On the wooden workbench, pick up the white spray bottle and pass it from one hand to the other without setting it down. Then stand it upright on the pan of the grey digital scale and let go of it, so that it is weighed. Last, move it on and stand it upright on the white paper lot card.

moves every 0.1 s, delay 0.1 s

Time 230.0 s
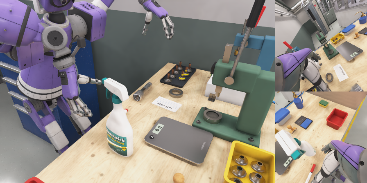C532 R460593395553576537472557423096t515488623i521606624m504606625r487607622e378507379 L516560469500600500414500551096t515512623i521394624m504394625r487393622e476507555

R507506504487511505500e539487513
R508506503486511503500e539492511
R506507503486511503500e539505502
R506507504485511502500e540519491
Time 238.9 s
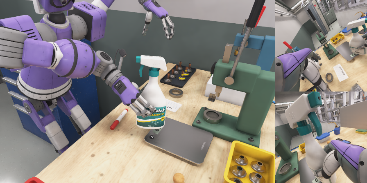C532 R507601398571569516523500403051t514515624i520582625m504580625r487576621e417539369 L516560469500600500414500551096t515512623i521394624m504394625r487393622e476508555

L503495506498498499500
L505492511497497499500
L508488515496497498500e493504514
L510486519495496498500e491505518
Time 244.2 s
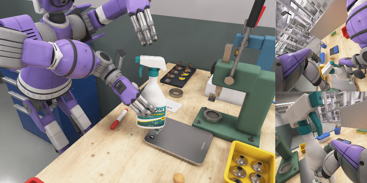C532 R507601398571569517523500403051t515515624i520582625m504580625r487576622e416539369 L502544406534594501498500600081t515499625i521405626m504402625r488402622e497524498

L506512487i500506500m500505500r500505500
L505514489t500496500i500505500m500505500r500505500
L505516492t500495500i500505500m500505500r500505500
L506518495t500495500i500505500m500505500r500505500
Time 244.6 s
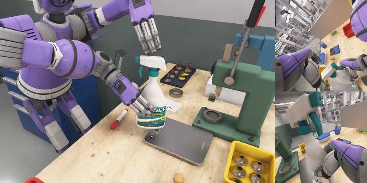C532 R507601398571569517523500403051t515515624i520582625m504580625r487576622e416539369 L505550400534594501498500600072t515497624i521410625m504409625r488410622e497528493

L507519498t500495500i500505500m500505500r500505500e504507501
Rt504545484r501495499 L506517499t500495500i500504500m500505500r500504500
L505514499t500491500i500505500m500503500r500503500
R499497500 L503511499t501478497i500513499m500506499
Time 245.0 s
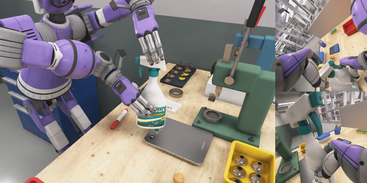C532 R507601398571569517523500403051t515515624i520582625m504580625r487576622e416539369 L507556399534594501498500600061t515491624i521416625m504415625r488415622e499531493

L503508500t500498500i500502500m500501500
L501504500t500507500i500497500
Lm500499500
hold
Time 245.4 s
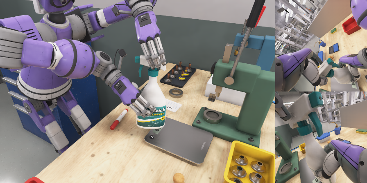C532 R507601398571569517523500403051t514515624i520581625m504580625r487576622e416539369 L509560398534594501498500600052t515486624i521419625m504417625r488417622e499533494

Li500499500
L499500501t500496500i500503500m500502500r500503500
L498500502t500494500i500505500m500505500r500505500
L497500503i500505500r500505500
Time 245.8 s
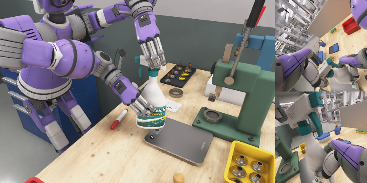C532 R507601398571569517523500403051t514515624i520581625m504580625r487576622e416539369 L508560398534594501498500600050t515485624i521421625m504420625r488419622e500533494

Lt500496500i500505500m500504500r500505500
Lt500496500i500505500m500504500r500505500
L499500501i500505500m500504500r500505500
Lt500497500i500505500m500504500r500505500
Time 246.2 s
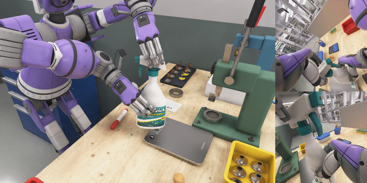C532 R507601398571569517523500403051t514515624i520581625m504580625r487576622e416539369 L508560399534594501498500600039t516481624i521428625m504426625r488426622e500533494

Lt499497500i500504500m500504500r500505500
Lt499497500i500504500m500504500r500505500
Rt507545484r500495499 Lt500497500i500504500m500504500r500505500
Lt500496500i500504500m500504500r500505500
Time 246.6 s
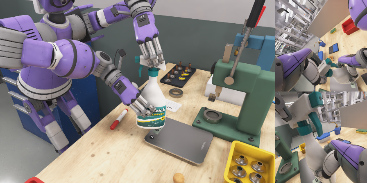C532 R507601398571569517523500403051t514515624i520581625m504580625r487576622e416539369 L508560399534594501498500600031t515478624i521432625m504430625r488432622e500533494

Lt500496500i500505500m500504500r500505500
Lt500496500i500505500m500504500r500505500
Lt500496500i501500500m500504500r500499500
Lt500499500i500499500m500504500
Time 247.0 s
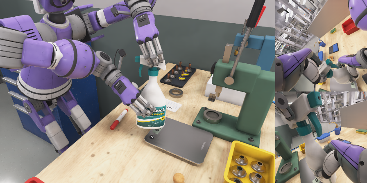C532 R507601398571569517523499403051t514515624i520581625m504580625r487576621e416539369 L508560399534594501498500600022t515473624i521436626m504436625r488436622e500533494

Lt500501500m500501500
Lt501488497i499509498m500503499r500502499
Lt503472490i499518494m500507497r500504499
Lt505459481i499525490m500512495r500506498
Lt505460480i499525489m500513494
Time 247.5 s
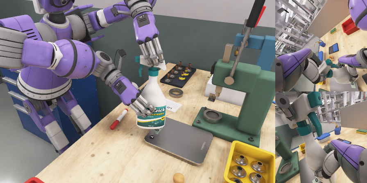C532 R507601398571569517523499403051t514515624i520581625m504580625r487576621e416539369 L508560399534594501498500600019t515471624i521437625m504436625r488436621e500533494

R500500500t505531493i500481497m500490498r500497500 Lt505460480i499526489m501514494r500505498
Rt501508500i500495500m500498500r500499500
Rt500499500i500501500m500501500r500501500
Rt501499500i500502500m500501500r500501500
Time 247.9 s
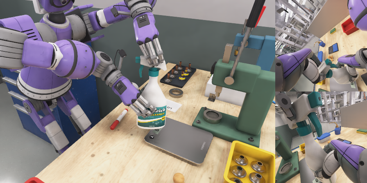C532 R507601398571568517524500403054t513513625i521582626m504580626r487577622e416539369 L508561399534594501498500600017t514470624i516437625m504437625r487438620e500533494

Rt501499500i500503500m500502500r500502500 Li504527488r501503499
Rt501498500i500503500m500502500r500502500
Rt501493499i500506500m500506500r500507500
Rt501489500i500511500m500511500r501512500
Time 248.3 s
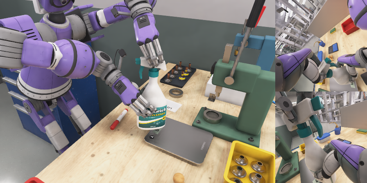C532 R507601398571568517523500403061t514510624i521586626m504584626r487581622e416539369 L508561399534594501498499600017t517469624i517437626m505438625r488439620e500533494

Rt501489500i500512500m500512500r501513500
Rt501494500i500506500m500507500 Lt502461480i502528487r500502500
Ri500500499m501501500
Ri500496500
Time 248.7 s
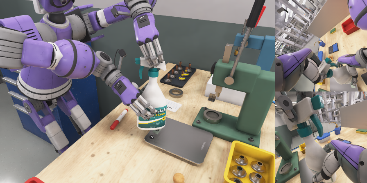C532 R507601398571568517523500403081t515500624i521597626m503595626r488594622e416539369 L508561399534594501498500600017t517470624i521437626m505438625r488438621e500533494

R499500500t500495500i500503500m500504500r500506500 Li498527488r500503499
R496500500t500490499i500506500m500510499r500511500
R493500500t500489499i500507500m500511500r500511500
R490500500i500507499
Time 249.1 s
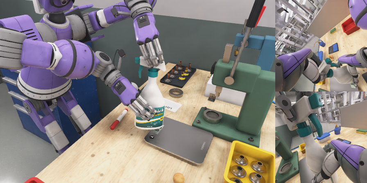C532 R505601398571568517523500403096t515490623i521601625m504603625r488604622e415539369 L508561399534594501498500600017t517470624i521437626m505437625r488438621e500533494

R487500499m500503500
R483501499
R480501499 L499497500
R478500498 Lt501461480r500504499
